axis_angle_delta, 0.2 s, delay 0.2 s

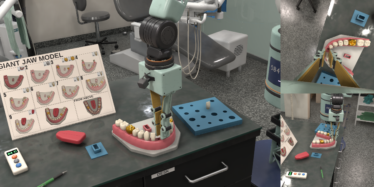R 813 159 79, 0 0 -100, 18 -98 0, 16. Base. Camera 1235 996 689, -35 -83 -45, -91 42 -6

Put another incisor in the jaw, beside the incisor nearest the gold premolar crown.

position: 0.0 0.0 -0.8; rotation: 0.80 -0.60 -0.03 0.4; gripper: 0.0
base: 0.0 0.0 0.0
